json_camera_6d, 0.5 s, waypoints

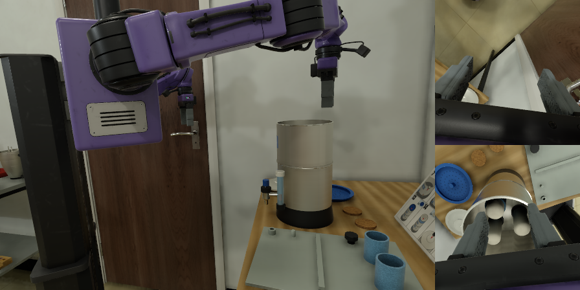R 323 -123 728, 6 98 18, -45 19 -87, 57. L -136 -101 1111, 5 98 17, -37 -14 92, 94. Base. Camera 398, -6 -98 -17
{"right": {"position": [0.323, -0.123, 0.728], "rotation": [0.889, 0.024, -0.457, -0.453, 0.185, -0.872], "gripper": 0.057}, "left": {"position": [-0.136, -0.101, 1.111], "rotation": [-0.929, 0.111, -0.352, -0.365, -0.139, 0.921], "gripper": 0.094}, "base": [0.000, 0.000, 0.000]}

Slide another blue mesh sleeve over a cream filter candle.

{"right": {"position": [0.350, -0.020, 0.600], "rotation": [0.360, 0.143, -0.922, -0.931, 0.115, -0.346], "gripper": 0.062}, "left": {"position": [-0.135, -0.101, 1.110], "rotation": [-0.929, 0.111, -0.352, -0.365, -0.140, 0.920], "gripper": 0.094}, "base": [0.000, 0.000, 0.000]}
